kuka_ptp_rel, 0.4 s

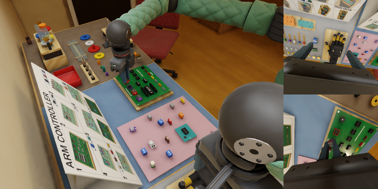R joints 94 62 -84 102 93 -98 94, 763 -415 69, 0 0 -100, -81 -58 0, 13. L joints 105 37 -83 92 -78 105 -122, 805 147 233, 0 0 -100, 0 -100 0, 110. Torso joints 447. Camera 975 213 628, -29 -65 -71, -89 46 -6

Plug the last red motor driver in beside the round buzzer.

R: PTP_REL {A1 0.87, A2 2.47, A3 -1.74, A4 0.21, A5 -0.13, A6 1.19, A7 23.32}
R: GRIP(7.4)
L: PTP_REL {A1 0.17, A2 -0.05, A3 0.08, A4 -0.18, A5 0.13, A6 0.18, A7 -0.08}
SET_torso({t1 -3.3})
